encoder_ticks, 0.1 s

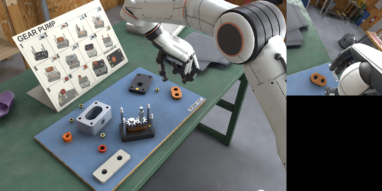R joints 22 43 66 -68 117 89, 576 -336 110, -2 3 -100, -84 -54 0, 49, tips 21 32 176, 33 102 178, 9 102 177, -14 57 93, -31 56 84. Torso joints 505. Base. Camera 199 396 708, 44 -62 -64, -82 -58 0
2300,2534,2801,1277,3379,3064,49,21,32,176,33,102,178,9,102,177,-14,57,93,-31,56,84,505,0,0,2048

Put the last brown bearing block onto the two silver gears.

2309,2527,2857,1305,3254,3105,50,21,31,176,33,103,178,9,103,178,-14,57,94,-30,56,84,505,0,0,2048
